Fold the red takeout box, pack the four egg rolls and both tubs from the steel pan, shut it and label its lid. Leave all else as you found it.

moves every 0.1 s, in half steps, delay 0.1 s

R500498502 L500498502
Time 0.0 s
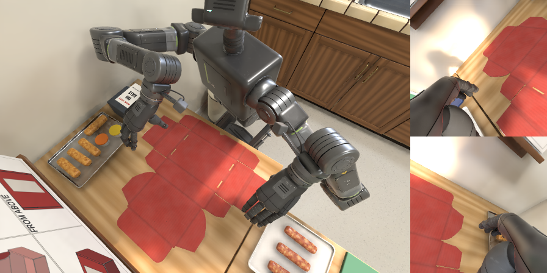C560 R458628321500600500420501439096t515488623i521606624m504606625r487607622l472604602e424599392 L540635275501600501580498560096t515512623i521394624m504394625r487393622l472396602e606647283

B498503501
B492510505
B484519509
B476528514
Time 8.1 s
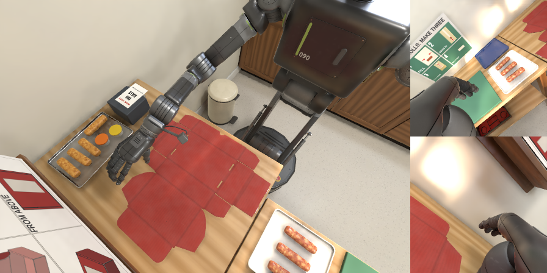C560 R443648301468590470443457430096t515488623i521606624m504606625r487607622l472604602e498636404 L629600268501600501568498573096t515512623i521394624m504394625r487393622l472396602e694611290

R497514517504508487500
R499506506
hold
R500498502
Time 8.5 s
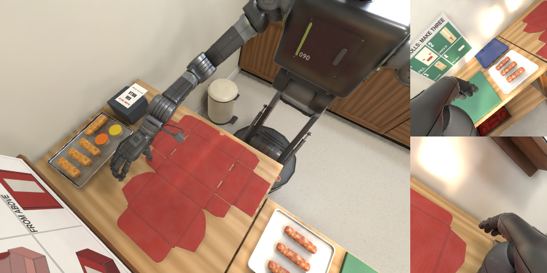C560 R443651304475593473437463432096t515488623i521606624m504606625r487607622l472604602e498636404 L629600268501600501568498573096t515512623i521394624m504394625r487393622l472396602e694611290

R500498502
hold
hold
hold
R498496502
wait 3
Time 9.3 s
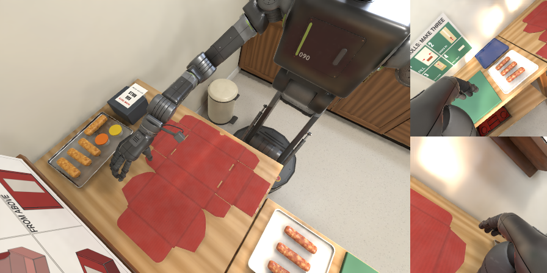C560 R443651304474593473437463432096t515488623i521606624m504606625r487607622l472604602e498636404 L629600268501600501568498573096t515512623i521394624m504394625r487393622l472396602e694611290

hold
L495500497502500502500
L490504490503498506500
L482508481506494509500e487518496
L474514470506492513500e479526496
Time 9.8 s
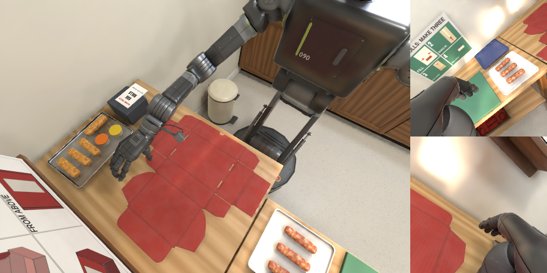C560 R443651304474593473437463432096t515488623i521606624m504606625r487607622l472604602e498636404 L628601267498600503568499574096t515512623i521394624m504394625r487393622l472396602e694612290

L465522459509492517500e475534496
L455530453509490519500e469540495
L446538446512488520500e461544495
L433546441512488520500e452548494
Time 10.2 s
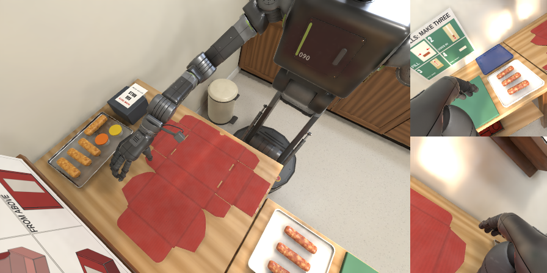C560 R443651304474593473437463432096t515488623i521606624m504606625r487607622l472604602e498636404 L619606258486599510563501578096t515512623i521394624m504394625r487393622l472396602e688618289

L420556439512488520500e442550494
L407566441509488519500e434552493
L393572445509490515500e426550495
L380578454506492511500e418546494
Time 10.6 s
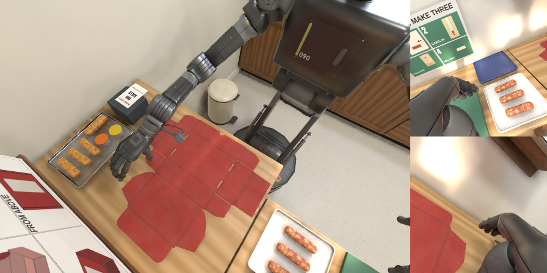C560 R443651304474593473437463432096t515488623i521606624m504606625r487607622l472604602e498636404 L601619245472595517556502583096t515512623i521394624m504394625r487393622l472396602e677628287

L366580464501494508500
L355580481497496507500
L347574496492502503500e404528498
L340570512488506500500e403520501
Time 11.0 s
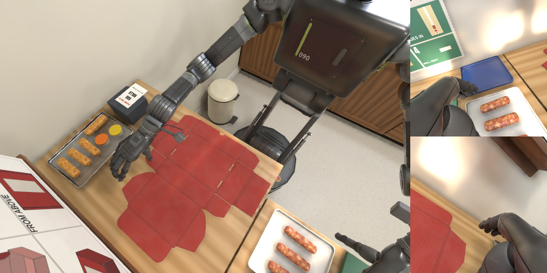C560 R443651304474593473437463432096t515488623i521606624m504606625r487607622l472604602e498636404 L572636238467593518553502585096t515512623i521394624m504394625r487393622l472396602e658636285

L342558523482508499500e403512503
L344546535477512498500e403506505
L352536546473514497500e408500506
L359526555471516497500e412494509
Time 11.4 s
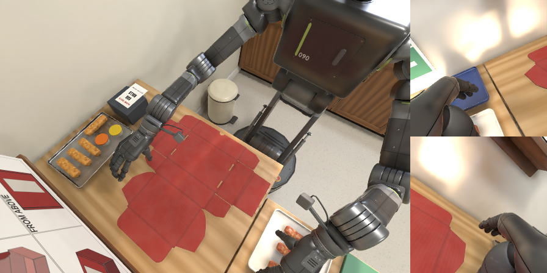C560 R443651304475593473437463432096t515488623i521606624m504606625r487607622l472604602e498636404 L540648243471595509560511579096t515512623i521394624m504394625r487393622l472396602e638639285

L372518559469518499500e421490512
L386510558469520499500e429488512
L402504556472518501500e437488511
L417498551474516500500e447488509
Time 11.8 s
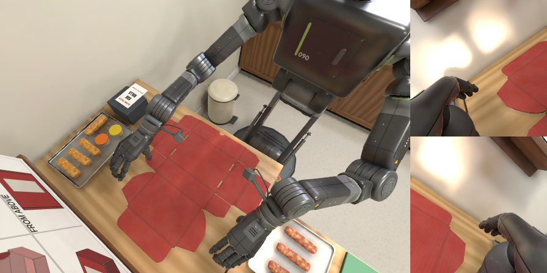C560 R443651304475593473437463432096t515488623i521606624m504606625r487607622l472604602e498636404 L514653254473596492570525566096t515512623i521394624m504394625r487393622l472396602e620637287

L436496543478514500500e457488509
L453494534482512501500e467490508
L470494524488508502500e479492506
L484498515492506501500
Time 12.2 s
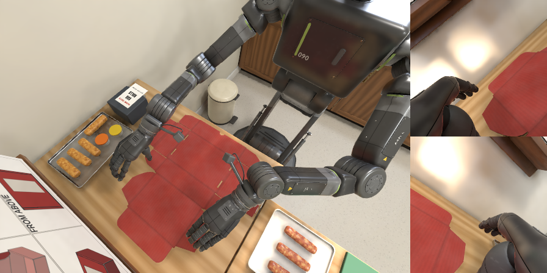C560 R442651304475593473437463432096t515488623i521606624m504606625r487607622l472604602e498636404 L501652261471594481576534555096t515512623i521394624m504394625r487393622l472396602e611634289

hold
hold
hold
hold
hold
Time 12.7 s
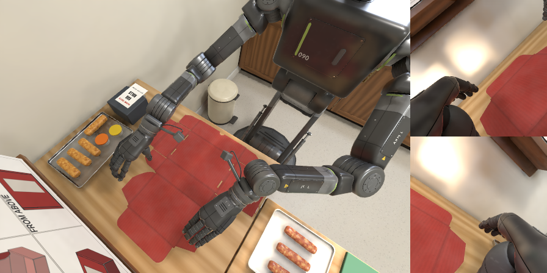C560 R443651304475593473437463432096t515488623i521606624m504606625r487607622l472604602e498636404 L499652262471593479577536553096t515512623i521394624m504394625r487393622l472396602e610634290

L504496499
hold
L504496501
hold
hold
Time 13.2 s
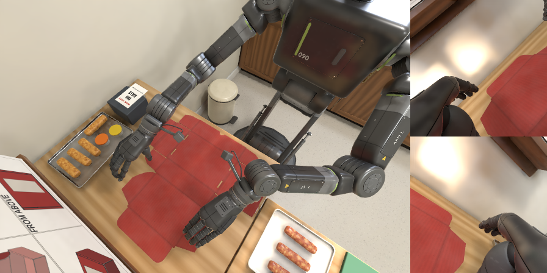C560 R443651304475593473437463432096t515488623i521606624m504606625r487607622l472604602e498636404 L499652262471593479577536553096t515512623i521394624m504394625r487393622l472396602e610634290

R500522498498500498500t500501500i500499500m500499500r500499500l500499500 L500522498502498500500t500499500i500501500m500501500r500501500l500501500
R499544496t500506501i500494501m500493500r500493500l500495503 L497542496t500494501i500506501m500507500r500507500l500505503
R499538496t500511501i500489501m500488500r500488500l500492504 L498536498t500489501i500511501m500512500r500512500l500508504
R502510498t500515501i500486501m500488500r500488500 Lt500485501i500514501m500512500r500512500
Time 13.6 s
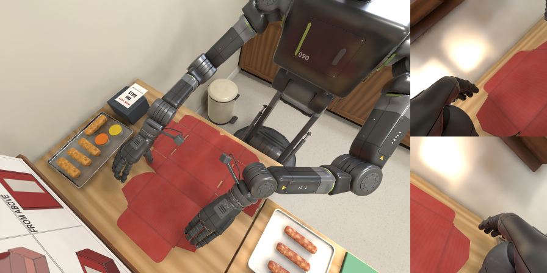C560 R442657303476593472437463432091t515494624i521599625m504600625r488600622l472600605e500638404 L499658262471594480577535554090t515506624i521401625m504400625r488400622l472400605e610636291

Rt500513500i500488500m500488500r500488500l501493503 Lt500487500i500512500m500512500r500512500l501507503
Rt500512500i500489500m500488500r500488500l501494503 Lt500488500i500511500m500512500r500512500l501506503
Rt500511500i500489500m500488500r500488500l500490503 Lt500489500i500511500m500512500r500512500l500510503
Rt500507500i500495500m500495500r500495500l500490502 Lt500493500i500505500m500505500r500505500l500510502
